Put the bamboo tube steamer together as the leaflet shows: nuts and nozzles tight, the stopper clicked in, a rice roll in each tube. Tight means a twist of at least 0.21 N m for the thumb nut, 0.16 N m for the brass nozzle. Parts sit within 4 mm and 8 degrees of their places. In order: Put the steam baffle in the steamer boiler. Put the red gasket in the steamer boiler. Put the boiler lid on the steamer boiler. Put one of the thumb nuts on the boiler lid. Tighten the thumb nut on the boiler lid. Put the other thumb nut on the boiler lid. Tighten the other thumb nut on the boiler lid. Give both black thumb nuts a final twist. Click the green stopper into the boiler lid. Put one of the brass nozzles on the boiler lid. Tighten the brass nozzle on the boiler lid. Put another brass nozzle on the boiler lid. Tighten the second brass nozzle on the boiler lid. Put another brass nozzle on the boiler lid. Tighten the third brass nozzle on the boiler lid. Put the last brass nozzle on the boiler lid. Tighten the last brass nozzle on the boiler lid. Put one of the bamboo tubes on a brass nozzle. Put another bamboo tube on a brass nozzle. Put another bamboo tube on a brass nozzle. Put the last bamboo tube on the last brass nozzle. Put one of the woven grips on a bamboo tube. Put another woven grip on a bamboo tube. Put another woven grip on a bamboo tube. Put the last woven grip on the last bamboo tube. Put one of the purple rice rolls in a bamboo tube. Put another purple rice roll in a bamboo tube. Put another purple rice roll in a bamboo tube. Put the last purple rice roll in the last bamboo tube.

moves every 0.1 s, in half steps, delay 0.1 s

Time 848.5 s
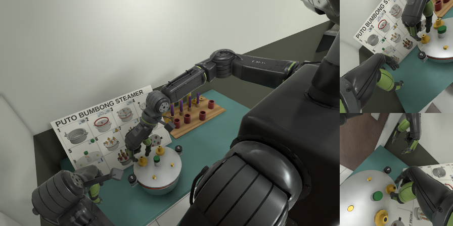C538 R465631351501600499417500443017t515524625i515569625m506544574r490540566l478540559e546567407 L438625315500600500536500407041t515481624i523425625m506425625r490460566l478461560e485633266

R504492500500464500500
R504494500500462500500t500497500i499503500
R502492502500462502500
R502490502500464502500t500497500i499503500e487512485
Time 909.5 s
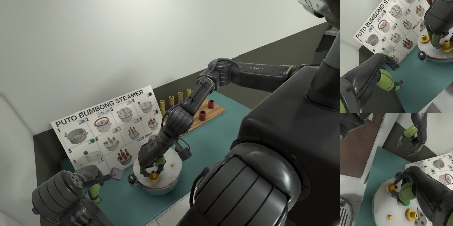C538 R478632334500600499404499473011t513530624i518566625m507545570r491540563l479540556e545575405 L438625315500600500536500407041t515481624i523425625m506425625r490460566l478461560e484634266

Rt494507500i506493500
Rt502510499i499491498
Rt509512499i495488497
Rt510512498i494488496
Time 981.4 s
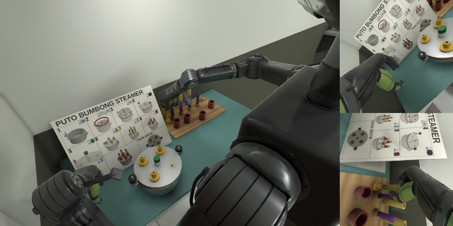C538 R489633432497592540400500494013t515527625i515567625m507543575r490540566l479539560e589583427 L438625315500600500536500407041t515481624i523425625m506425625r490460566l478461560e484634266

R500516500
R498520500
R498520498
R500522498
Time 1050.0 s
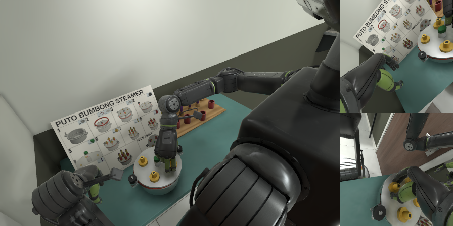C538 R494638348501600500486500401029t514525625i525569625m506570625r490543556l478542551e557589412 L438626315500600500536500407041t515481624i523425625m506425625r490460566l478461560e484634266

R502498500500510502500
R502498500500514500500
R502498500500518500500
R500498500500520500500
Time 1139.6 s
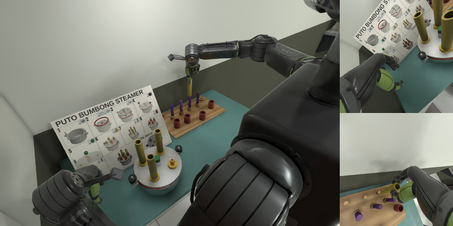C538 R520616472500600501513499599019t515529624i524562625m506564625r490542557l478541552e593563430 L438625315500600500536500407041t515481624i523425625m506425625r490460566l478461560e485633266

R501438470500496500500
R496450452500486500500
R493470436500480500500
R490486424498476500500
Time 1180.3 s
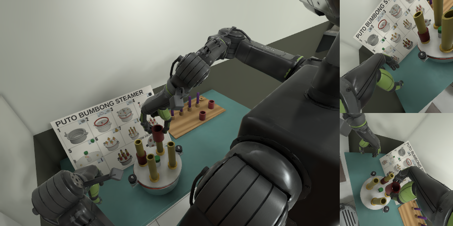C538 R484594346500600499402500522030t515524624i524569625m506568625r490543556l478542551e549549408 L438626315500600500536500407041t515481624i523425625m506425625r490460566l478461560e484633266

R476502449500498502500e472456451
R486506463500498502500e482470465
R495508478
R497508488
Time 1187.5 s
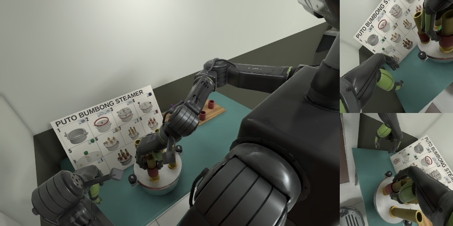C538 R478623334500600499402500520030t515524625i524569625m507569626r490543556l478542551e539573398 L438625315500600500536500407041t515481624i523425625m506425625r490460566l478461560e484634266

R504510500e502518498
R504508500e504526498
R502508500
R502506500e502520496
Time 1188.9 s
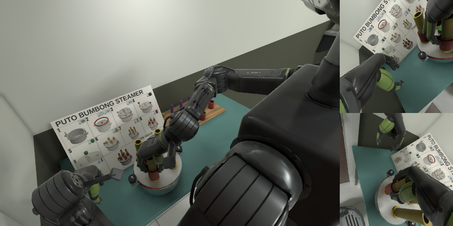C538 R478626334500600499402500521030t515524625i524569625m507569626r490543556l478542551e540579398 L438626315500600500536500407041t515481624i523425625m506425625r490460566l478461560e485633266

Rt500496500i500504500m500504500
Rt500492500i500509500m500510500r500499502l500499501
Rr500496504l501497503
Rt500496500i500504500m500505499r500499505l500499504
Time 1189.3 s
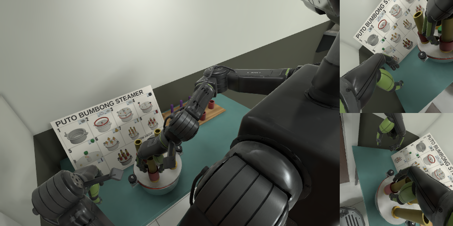C538 R478626334500600499402500521039t515519625i524574626m507573626r490543556l478542551e540579398 L438626315500600500536500407041t515481624i523425625m506425625r490460566l478461560e485633266

Rr500499503l500499503
Rr500501505l500501504
Rl501499504
Rl501499504
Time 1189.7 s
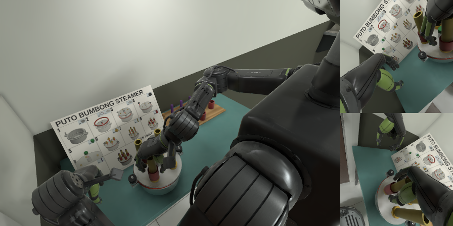C538 R478626334500600499402500521048t515515625i524578626m507578625r490541561l478540555e540579398 L438626315500600500536500407041t515481624i523425625m506425625r490460566l478461560e485633266

Rr500500502
hold
Rr500499501
Rr500499501
R504492500
R504484500
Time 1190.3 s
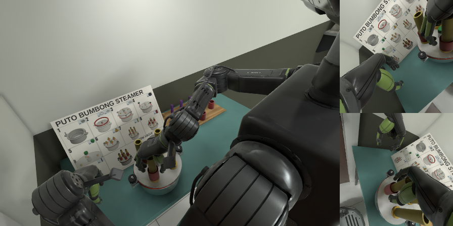C538 R478626334500600499402500521048t515515625i524578626m507578625r490541566l479539559e540579398 L438626315500600500536500407041t515481624i523425625m506425625r490460566l478461560e485633266

R504476500
R504470500
R504462500
R502458500
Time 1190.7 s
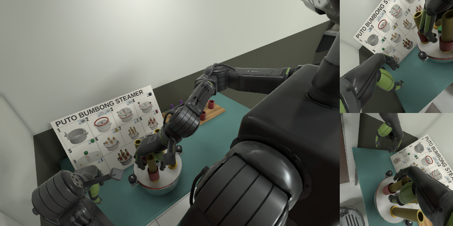C538 R478622334499600499402500521048t515515625i524578626m507578625r490540566l479539559e540577398 L438626315500600500536500407041t515481624i523425625m506425625r490460566l478461560e485633266

R502454502e496464504
R502454502e496448504
R502452500e496440502
R502452498e498436500
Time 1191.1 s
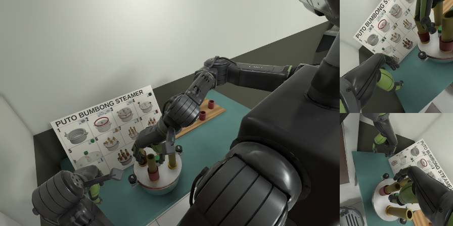C538 R478613335499600499402500521048t515515625i524578626m507578625r490540566l479539559e539569398 L438626315500600500536500407041t515481624i523425625m506425625r490460566l478461560e485633266

R506454504m500499500e504438504 Le498502500
R511452514e512436509
R522464533500502500500m499500500e525454525
R535476556500504500500
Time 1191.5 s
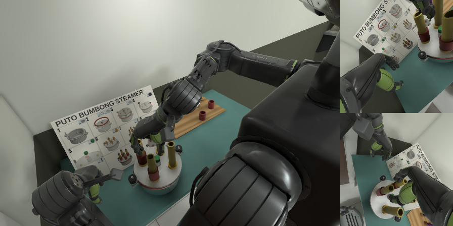C538 R479604336500600499402500521047t515515625i524578626m507578625r490540566l479539559e540556400 L438626315500600500536500407041t515481624i523425625m506425625r490460566l478461560e485634266

R543494572500506500500i499501500m500501500
R544500578500508500500
R542500574500508498500i500501500e561500553
R543498572500506498500
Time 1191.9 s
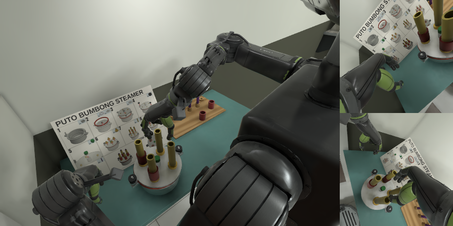C538 R486601350499600499403499525048t515515625i523578626m506578625r490540566l479539559e551554411 L438625315500600500536500407041t515481624i523425625m506425625r490460566l478461560e485633266

R543498572500506500500t500499500
R543500572500506500500
R544502574502506500500i500501500m500501500
R544504574502508500500e576504536
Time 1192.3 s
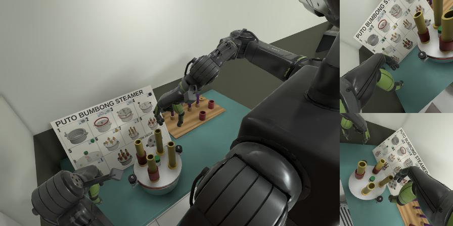C538 R495601366499600498404500529049t515515625i524579626m506579625r490540566l479539559e566555421 L438625315500600500536500407041t515481624i523425625m506425625r490460566l478461560e484634266

R542510574
R541518572500504498500
R543524568500504498500
R545528568500506500500
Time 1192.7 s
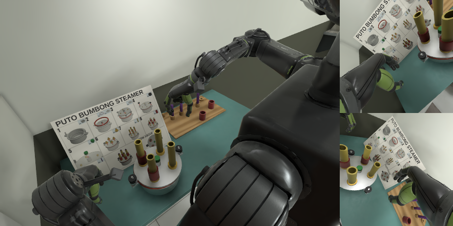C538 R504604382500600499406500533050t515515625i524579626m506579625r490540566l479539559e583557428 L438625315500600500536500407041t515481624i523425625m506425625r490460566l478461560e485633266

R547530566
R547530562500504500500e582516508
R545530564500504500500
R545530564500504500500
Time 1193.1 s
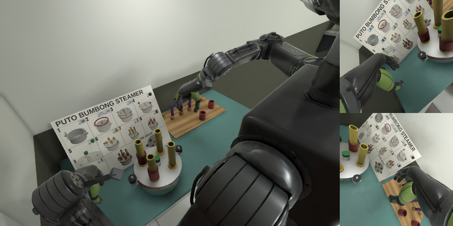C538 R513610396500600499407500536050t515515625i524579626m506579625r490540566l479539559e600562431 L438625315500600500536500407041t515481624i523425625m506425625r490460566l478461560e485633266

R545530566500506500500
R543530566
R543530566500504500500
R545530564500504500500
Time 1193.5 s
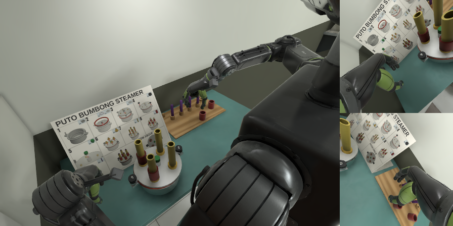C538 R522617410500600499408500539050t515515625i524579626m506579625r490540566l479539559e617566429 L438625315500600500536500407041t515481624i523425625m506425625r490460566l478461560e485633266

R543530564502504500500
R541530566502504500500
R537534564500504500500e541500486
R535538562500504500500
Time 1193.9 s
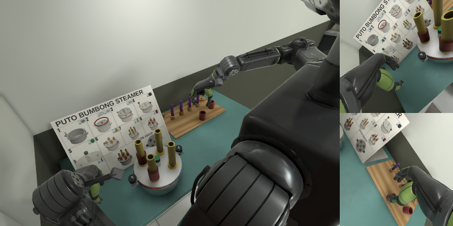C538 R531624424500600499409500542050t515515625i524579626m506580625r490540566l479539559e629568426 L438625315500600500536500407041t515481624i523425625m506425625r490460566l478461560e485633266

R526540551500504500500
R513546529
R503546516
R496542508
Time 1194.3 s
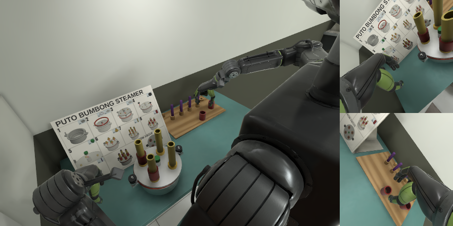C538 R537633435500600498410501544050t515515625i524579626m506580625r490540566l479539559e634569424 L438625315500600500536500407041t515481624i523425625m506425625r490460566l478461560e485633266

R496532506
R498524502
R500518500
R502516500
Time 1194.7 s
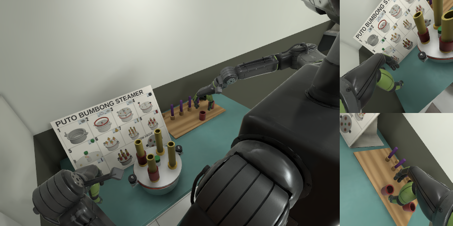C538 R536641437500600499410501544050t515515625i524579626m506580625r490540566l479539559e632572425 L438625315500600500536500407041t515481624i523425625m506425625r490460566l478461560e485633266

R502514498
R500512498
R500506498
hold
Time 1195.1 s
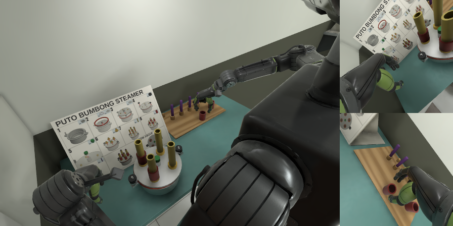C538 R536645437500600499410501544050t515515625i524579626m506580625r490540566l479539559e631574425 L438625315500600500536500407041t515481624i523425625m506425625r490460566l478461560e485633266

hold
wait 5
R502502498
R502508498
R502512498
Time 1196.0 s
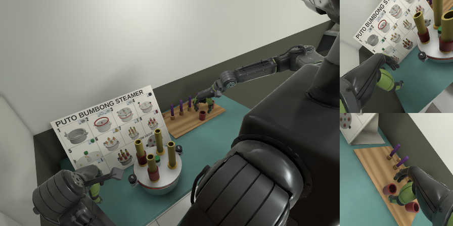C538 R536646437500600499410500544050t515515625i524579626m506580625r490540566l479539559e631574425 L438625315500600500536500407041t515481624i523425625m506425625r490460566l478461560e485633266

R502514498
R504516498
R502516498
R502512498
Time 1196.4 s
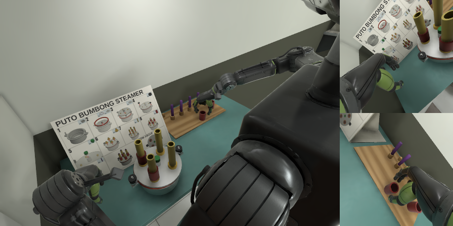C538 R536649437500600499410500544050t515515625i524579626m506580625r490540566l479539559e631575425 L438625315500600500536500407041t515481624i523425625m506425625r490460566l478461560e485633266

R500506498
R500502498
hold
hold
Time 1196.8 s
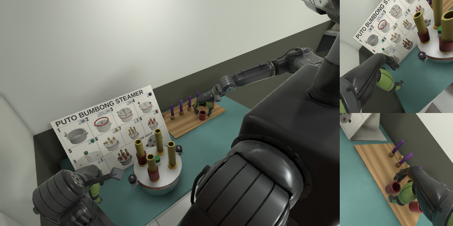C538 R536651437500600499410501544050t515515625i524579626m506580625r490540566l479539559e630576425 L438625315500600500536500407041t515481624i523425625m506425625r490460566l478461560e485633266

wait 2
Rt500512500i500488500m500488500
hold
Rt500512500i500488500m500488500
Rt500504499i499498499m500498499
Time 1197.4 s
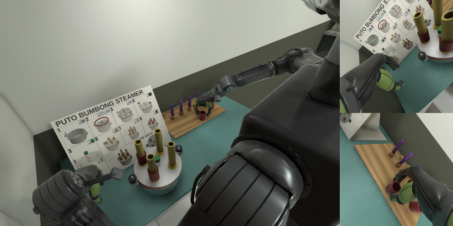C538 R536651437500600499410500544033t515522625i524571626m506571625r490540566l479539559e630576425 L438625315500600500536500407041t515481624i523425625m506425625r490460566l478461560e485633266

Rt501508498i499497499m500498499r500500497l500501498
Rt501511497i499496498m500497498l501500497
Rt501510498r500500497
Rt501510498i499494499m500495499r500500497l501500498
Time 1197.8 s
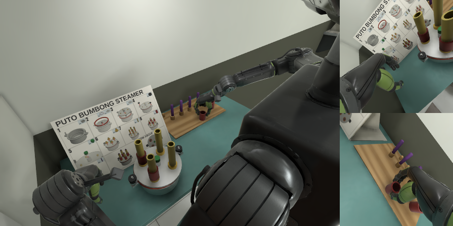C538 R536651437500600499410500544031t515524624i524570625m507570625r490540564l479539558e630576425 L438625315500600500536500407041t515481624i523425625m506425625r490460566l478461560e485633266

Rr500500497l500500498
Rt500510498r500500497l500500498
hold
Rr500500497l500501498
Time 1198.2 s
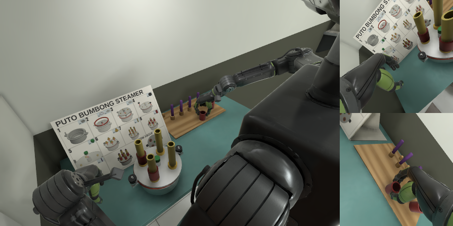C538 R536651437500600499410500544030t515524624i524570625m507570625r490540561l479539555e630576425 L438625315500600500536500407041t515481624i523425625m506425625r490460566l478461560e485633266

hold
R502492498
R502482498t501510498r500501498l500501498
R502472498
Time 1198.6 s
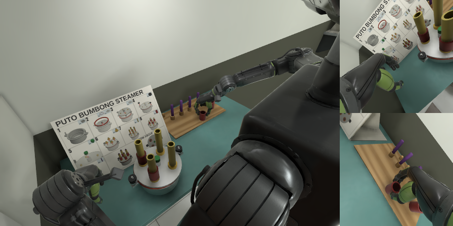C538 R536651437500600499410501544030t515524624i524569626m507570626r491540558l479540553e630576425 L438625315500600500536500407041t515481624i523425625m506425625r490460566l478461560e485633266

R502464498e506482502
R502458498i500494499m499495498r499501499l500501499
R500452496
R498448492
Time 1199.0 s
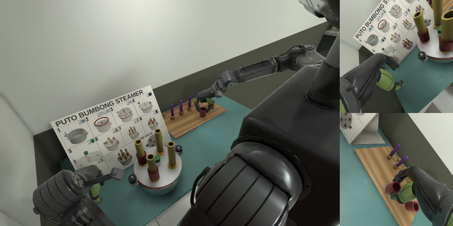C538 R537644437500600499410500544030t515524624i524569626m506570625r490541556l479541551e632573425 L438626315500600500536500407041t515481624i523425625m506425625r490460566l478461560e484634266

R491448486r500502500
R483450475
R470450459
R464452450500498500500
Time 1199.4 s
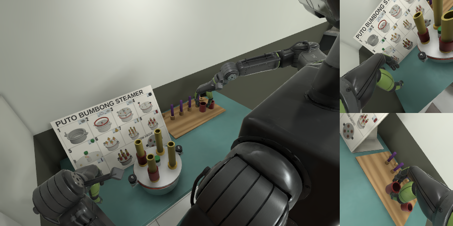C538 R535633434500600499410500544030t515524624i524569626m506569625r490543556l478542551e632570425 L438625315500600500536500407041t515481624i523425625m506425625r490460566l478461560e484634266

R459454446e459486514
R459456442500498500500 Le504496500
R459456440e447484515
R461460440500498500500
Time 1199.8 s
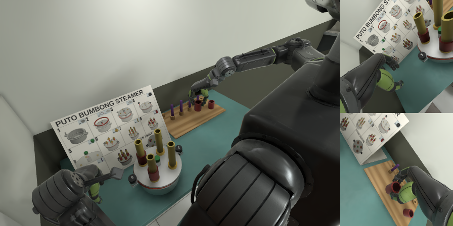C538 R526623423499600499410500543030t515524624i524569626m506569625r490543556l478542551e623568428 L438625315500600500536500407041t515481624i523425625m506425625r490460566l478461560e485633266

R459456440
R461460440500496500500
R461458440
R463460440e434474501
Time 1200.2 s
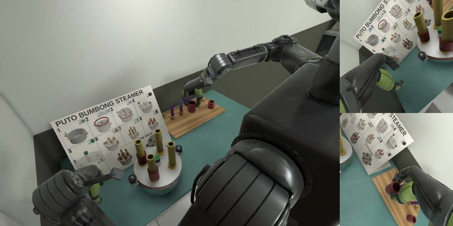C538 R517615410499600499409500541030t515524624i524569626m506569625r490543556l478542551e610565430 L438625315500600500536500407041t515481624i523425625m506425625r490460566l478461560e485633266

R463462442500498500500
R463462442
R459460442500498502500
R457460442
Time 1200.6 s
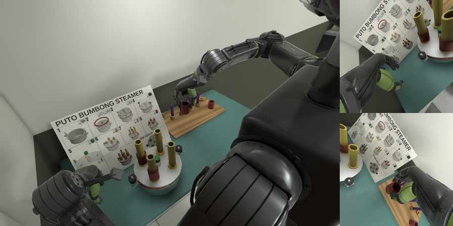C538 R508607397500600499408500540030t515524624i524569626m506569625r490543556l478542551e596560430 L438625315500600500536500407041t515481624i523425625m506425625r490460566l478461560e484633266

R459460442500498500500
R459460442
R455466442500498500500e427470473
R455472442
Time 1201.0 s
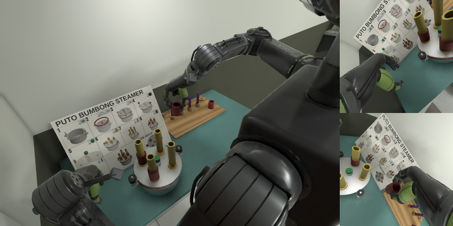C538 R499599385499600499408500539030t515524624i524569626m506569625r490543556l478542551e579555427 L438625315500600500536500407041t515481624i523425625m506425625r490460566l478461560e484633266

R459480442500498502500
R461488444500498502500
R461494446500498500500
R466498452500498500500
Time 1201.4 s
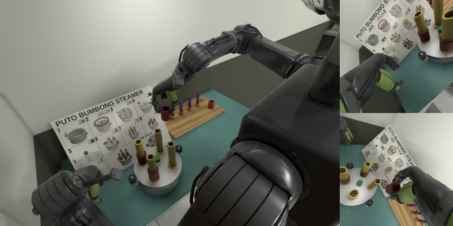C538 R489595372499600499407499538030t515524624i524569626m506569625r490543556l478542551e565551420 L438626315500600500536500407041t515481624i523425625m506425625r490460566l478461560e485633266

R474500465500498502500
R485504479
R494508490e488498491
R498510494
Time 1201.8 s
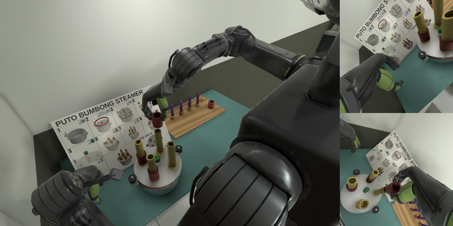C538 R482595364499600500407499537030t515524624i524569626m506569625r490543556l478542551e556550414 L438626315500600500536500407041t515481624i523425625m506425625r490460566l478461560e485633266

R500510498
R502510498
R504506500
R504504500
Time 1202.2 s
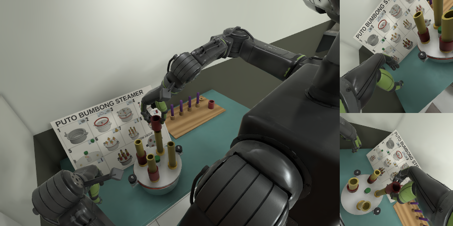C538 R481598364499600499407499537030t515524624i524569626m506569625r490543556l478542551e555551414 L438626315500600500536500407041t515481624i523425625m506425625r490460566l478461560e485633266

hold
hold
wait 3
Ri498494499m501496499
hold
